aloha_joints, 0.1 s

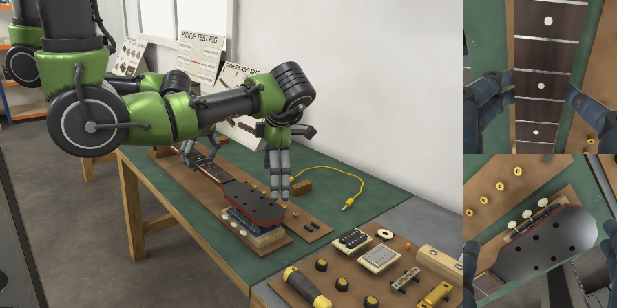R joints 7 -6 104 37 -83 111, 451 -196 142, 0 0 -100, -45 -89 0, 126, tips 0 -75 146, 12 74 147, -12 74 147. L joints -33 -13 100 -27 -57 -135, 398 65 81, -1 0 -100, 100 5 -1, 39, tips 0 29 145, 12 -28 146, -12 -27 146. Torso joints 842. Base. Camera 13 -708 505, 49 77 -42, 85 -53 2
[-0.574, -0.221, 1.743, -0.469, -0.987, -2.363, 0.31, 0.000, 0.029, 0.145, 0.012, -0.028, 0.146, -0.012, -0.027, 0.146, 0.114, -0.110, 1.817, 0.653, -1.453, 1.934, 1.00, 0.000, -0.075, 0.146, 0.012, 0.074, 0.147, -0.012, 0.074, 0.147, 0.842, 0.000, 0.000, 0.000]

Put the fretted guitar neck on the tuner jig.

[-0.572, -0.220, 1.720, -0.473, -0.967, -2.354, 0.19, 0.000, 0.002, 0.135, 0.012, -0.007, 0.139, -0.012, -0.006, 0.139, 0.114, -0.111, 1.817, 0.653, -1.453, 1.933, 1.00, 0.000, -0.075, 0.146, 0.012, 0.074, 0.147, -0.012, 0.074, 0.147, 0.842, 0.000, 0.000, 0.000]
